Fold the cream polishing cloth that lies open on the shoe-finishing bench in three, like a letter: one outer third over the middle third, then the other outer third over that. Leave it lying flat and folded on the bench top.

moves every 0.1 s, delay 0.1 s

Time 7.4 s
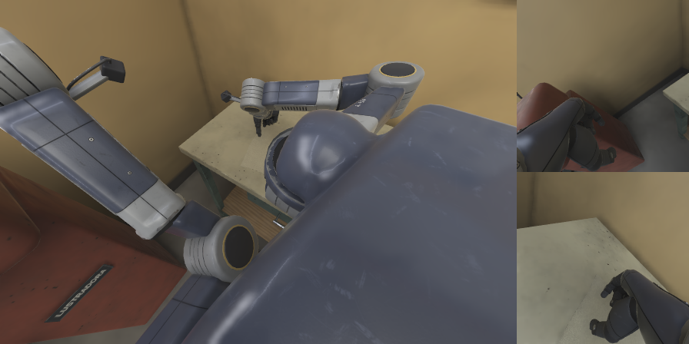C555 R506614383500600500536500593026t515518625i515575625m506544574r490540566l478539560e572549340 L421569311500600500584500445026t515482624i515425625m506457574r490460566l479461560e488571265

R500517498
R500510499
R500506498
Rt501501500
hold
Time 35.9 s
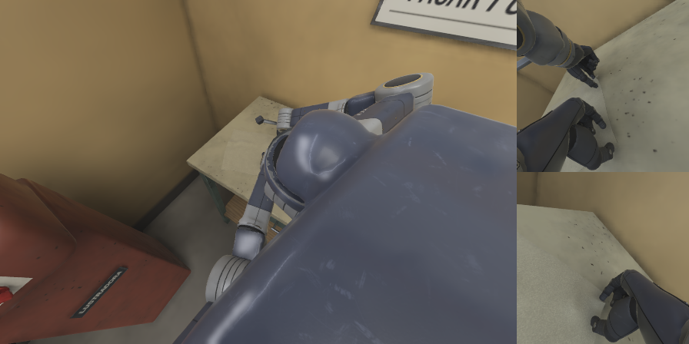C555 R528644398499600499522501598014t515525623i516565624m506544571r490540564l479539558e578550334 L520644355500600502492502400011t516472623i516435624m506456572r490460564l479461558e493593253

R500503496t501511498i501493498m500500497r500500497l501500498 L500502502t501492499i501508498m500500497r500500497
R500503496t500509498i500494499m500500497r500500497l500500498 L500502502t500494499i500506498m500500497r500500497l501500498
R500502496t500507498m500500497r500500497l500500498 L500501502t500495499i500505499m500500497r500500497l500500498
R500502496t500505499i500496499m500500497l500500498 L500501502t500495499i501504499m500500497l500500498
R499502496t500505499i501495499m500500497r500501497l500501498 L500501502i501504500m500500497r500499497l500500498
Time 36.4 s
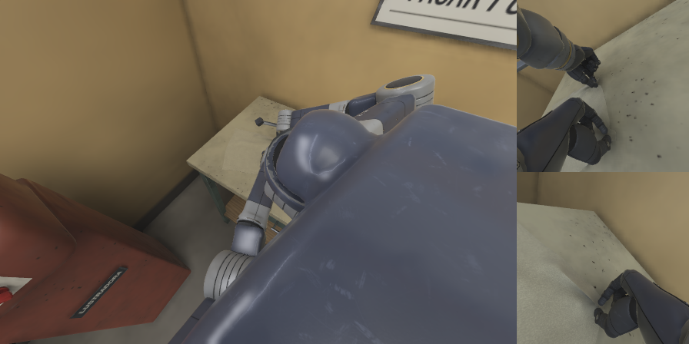C555 R528644396500600499522501598000t516537621i517556623m506544566r490540560l479539554e578551332 L520644357500600502492502400000t516461621i517445622m506456566r490460559l479461554e492590255

R499502495m500500497l500501498 L500501502t500496500m500500497l500499498
R499502494t500505499i501494498m500501498 L500501501i500503500m500499498
R499502495t500506499i501493498r499501499l500501499 L500501500t500495499i500504499m500499498r499499499
Rm500501499r499501499l500501499 Lt500495499i500505499m500499499l500499499
Lt500495499r500499499
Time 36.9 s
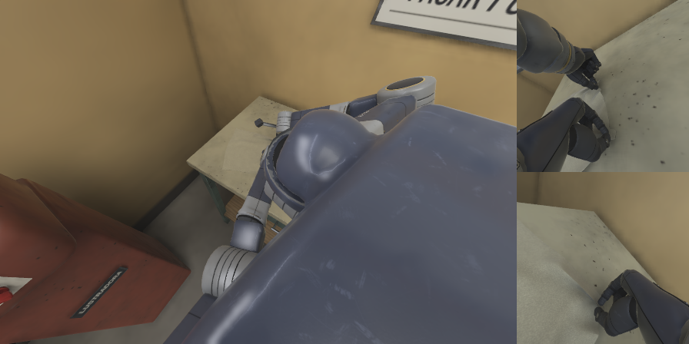C555 R528644395500600500522500598000t516538622i517556623m507545563r490541557l478541551e579551332 L520644358500600502492502400000t516458621i517448622m507455563r490459557l478459552e492588257

Rt500506499i501492498r500501499l500501499 Li501505499r500499499l500499499
Rt500506498 Lt501494498r500498499l500499499
R500503497t500507498i501491497r500502499 L499502499i501506498
Lt501493498i501507498
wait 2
Lt501492497i501507497
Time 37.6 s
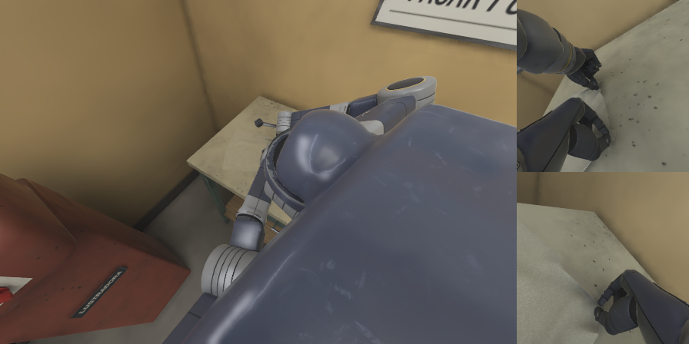C555 R528644395500600500522500598000t516538622i516556624m507545563r490543556l478542551e579551332 L520644359500600502492502400000t516459622i517448623m507455563r490457556l478458551e492588257

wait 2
R499498498498500496500 L499498498500500497500
R497492498497500491500 L497491498499501492500
R495487499498500489500t500507498 L495485499500501488500
R493485499498499488500i501492497e479484519 L493484499500501488500
R494489499498499491500 L495490498500501492500t499506502i499494502m500500503r500501502l501501502
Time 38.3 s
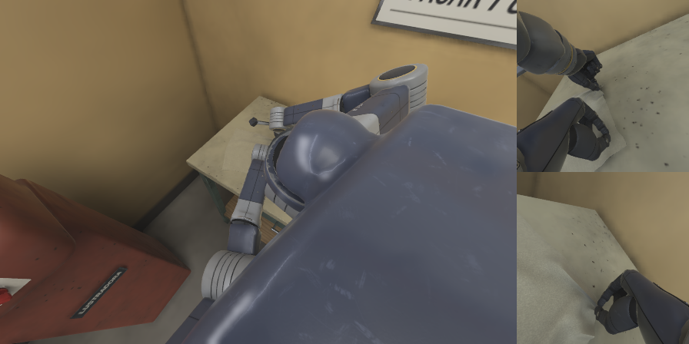C555 R527639394515599496521500598000t516540622i516555623m507545563r490543556l478542551e572546338 L518639358515599501491503400000t516458622i517448623m507455563r490457556l478458551e491592255

R498494499 L498495498t499502502i499498502m500501512r500503510l501503509
Rt500507498 L501499498500500499500
Lt500498501i500503501
L500499499t500496501i500504500
Ri501491497 Lt500498500
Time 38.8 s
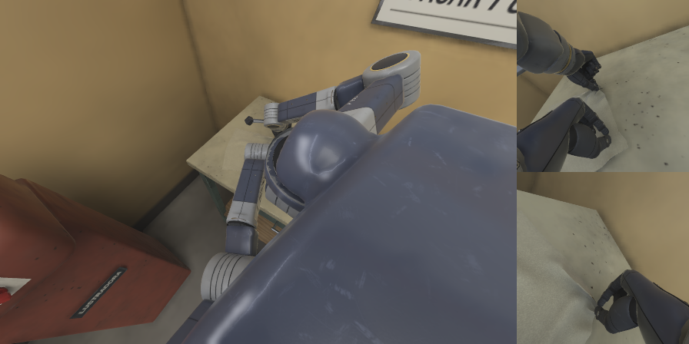C555 R526638394518598496521501598000t516540622i516555624m507545563r490543556l478542551e570544340 L518638358518598501491503400000t515460625i516446626m507456574r490460566l479461559e490592255

Lt501493498i502509497m500500499r500500499l500500499
Lt501488495i502514495m500500497r500500497l500500498
Lt501494498i501506498r500500498l501500498
Ri501490497 L503500499500500502500t500498499i500502499r500500498
L505501499500500505500t500510500i499490501m500500501r500500501l501500500
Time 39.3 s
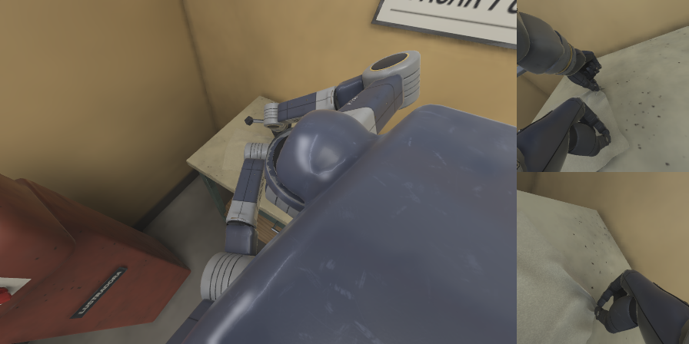C555 R526638394518598496521501598000t516540623i516554624m507545563r490543556l478542551e570544340 L518638358517598501491503400000t515459624i516448626m507456572r490460563l479461558e491592255

Rt500508497 L507501499501501508500t500521500i499480501m500500502r500500502l500500501
Rt500510497i502490496 L508502500501501508500t500522500i499479501m500500502l500500502
L508501500501500508500t500514500i499485499r500500502
L507502499500500508500
L505501499500501506500
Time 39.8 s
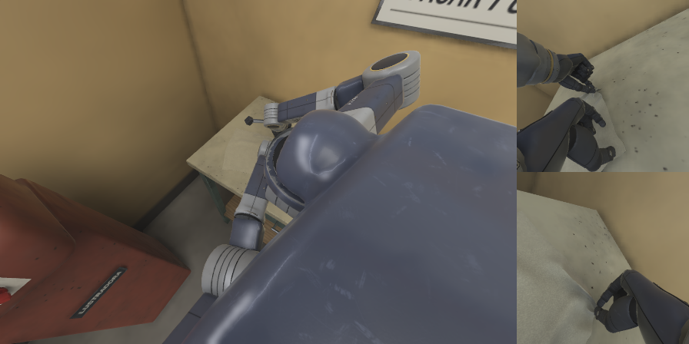C555 R526638394518598496521501598000t516539623i517554624m507545563r490543556l478542551e570544340 L521639359504600502490502401024t515481624i515426626m507456574r490460566l479461559e492588257

hold
hold
hold
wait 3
L500501498
L500504498
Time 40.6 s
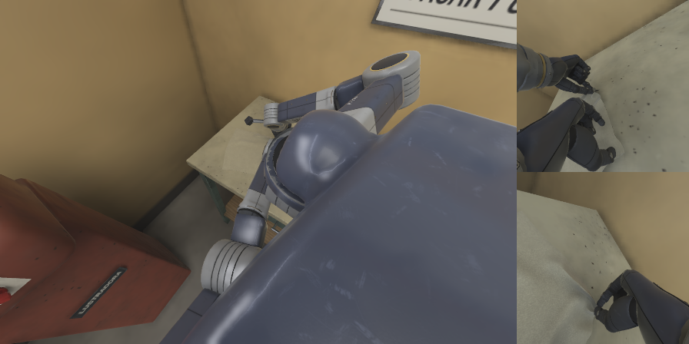C555 R526638394518598496521501598000t516540623i517554624m507545563r490543556l478542551e570544340 L522640359500600502489502401026t515481624i515425625m507456574r490460566l479461559e492584258

L500506498
L500508497
L500507498
L499506494
L496503489
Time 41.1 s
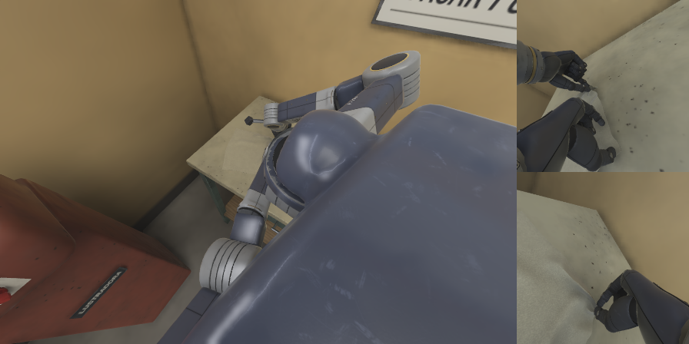C555 R526638394518598496521501598000t516540623i517554624m507545563r490543556l478542551e570544340 L522643359500600502489502401026t515481624i515425625m507456574r490460566l479461559e491584259

L495503484
L495503483t500501500i500501500
L496503488t500498500i500504500
L499503495t500493499i501509499m500500498r500499498l500499498
L500503499t501488498i502514497m500500497r500500497l500500497
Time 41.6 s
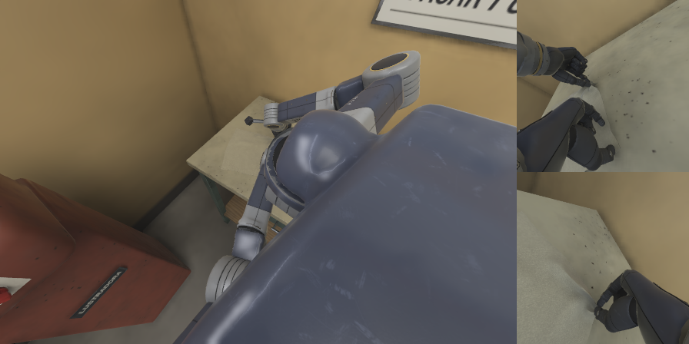C555 R526638394518598496521501598000t516540623i517554624m507545563r490543556l478542551e570544340 L520643354501600502489502401022t515478624i515426625m507456574r490460566l479461559e493594253

L500503501t501486498i502514497m500500497r500500497l501500497
L500502502t501489498i501510498m500500497r500500497l501500497
L500502501t500493499i500506499m500500497r500500497
L500501501t500495499i500504499m500500497r500500497l500500498
L500501501t500495499i500504499m500500497r500500497l500500498
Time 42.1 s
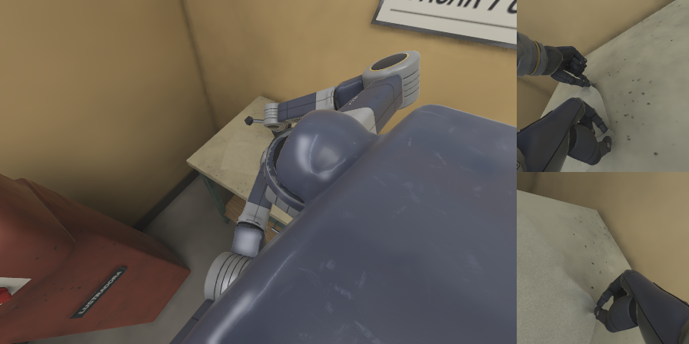C555 R526638394518598496521501598000t516540623i517554624m507545563r490543556l478542551e570544340 L520644356500600502489502401000t516463621i517443622m507456569r490460562l479461555e492592254

L500501501t500495499i500504499m500500497l500500498
L500501501m500500497r500499497l500499498
L500501502t501495499i501504499m500500497
L500501502i501505499m500499498l500499499
Lm500499498r499499499l500499499
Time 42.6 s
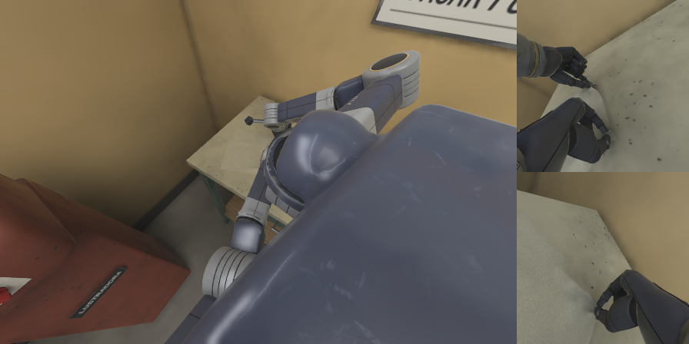C555 R526638394518598496521500598000t516540623i517554624m507545563r490543556l478542551e570544340 L521644358500600502489502401000t516460621i517445622m507456564r490459558l479460552e492589256

Lt500494499
Li500506498r500499499l500499499
Lr500499499
L500502498t501493498i501507498r500498499
hold
hold
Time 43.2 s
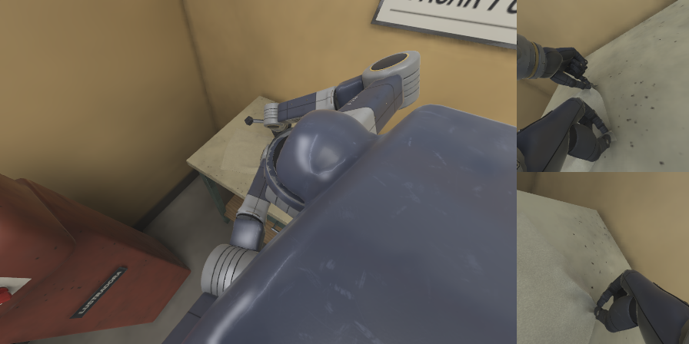C555 R526638394518598496521500598000t516540623i517554624m507545563r490543556l478542551e570544340 L521644358500600502489502401000t515460622i516445623m507455563r490458556l478458551e491588257

Lt501492498i501508498
hold
Lt501491497
Lt501490497i502509497
L499499498500500497500
L498492498499500492500
L496486498499501489500i501510496
L493484498500501488500t501489496
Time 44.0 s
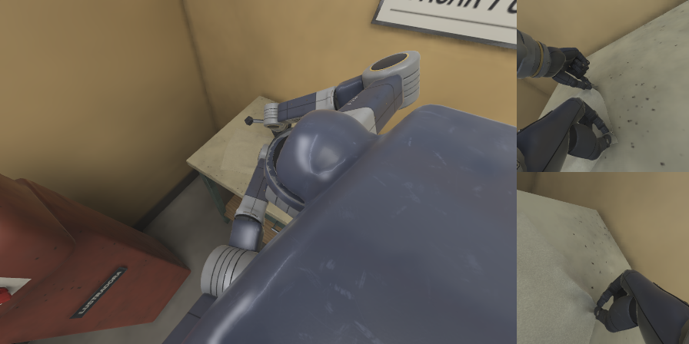C555 R526638394518598495521501598000t516540623i517554624m507545563r490543556l478542551e570544340 L521643358506600501489502401000t516460623i517446624m507455562r490457556l478458551e491589256

L494489498500501491500
hold
L500498499500500499500
hold
hold
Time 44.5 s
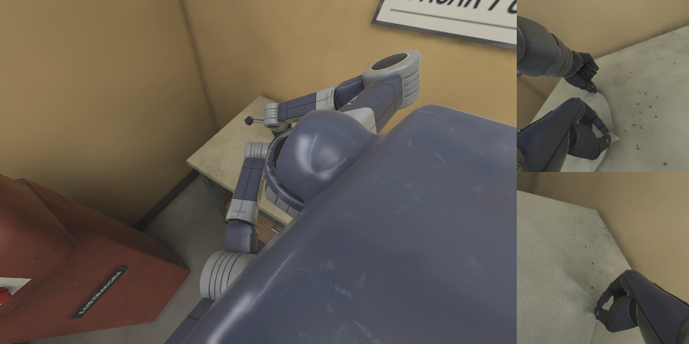C555 R526638394518598496521501598000t516540623i517554624m507545563r490543556l478542551e571544340 L519638358519598501488503401000t515460623i516446624m507455562r490457556l478458551e490591255

R499498499500500499500 L499498498500500499500
R495493500499500495500 L495494499500500494500
R491489502497500490500 L490490500500501489500
R487488503497500487500 L485489501501501487500
R484489503497500487500 L483489501501500487500
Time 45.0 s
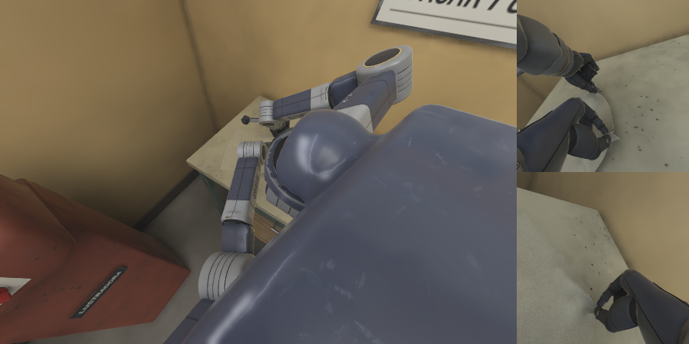C555 R524635395528596493521501598000t516540623i517554624m507545563r490543556l478542551e562542346 L516635359530595501488505401000t515460623i516446624m507455562r490457556l478458551e488593255

R482491502497500488500 L482491501501500487500
R481494502498500488500 L482494501501500487500
R481497502498500487500e462505518 L480498502501500487500
R481500503497499487500e461507516 L480501502502499487500
R481504503497499488500e460511514 L481504501502498487500
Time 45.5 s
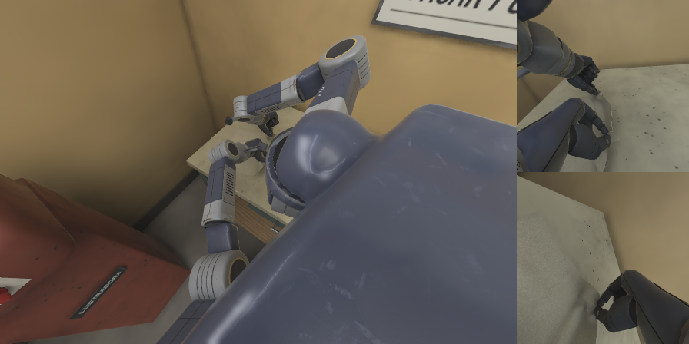C555 R516632397548587489521501598000t516540623i517554624m507545563r490543556l478542551e548543353 L508632360550587502489509401000t515460623i516446624m507455562r490457556l478458551e484594256

R483506503498500488500 L483506499502498487500
R486508503498500488500 L486508498502498487500
R489510502498499488500 L489510498502498487500
R492510502498499487500 L491511498502497486500
R494510502498499488500 L493511497502496487500
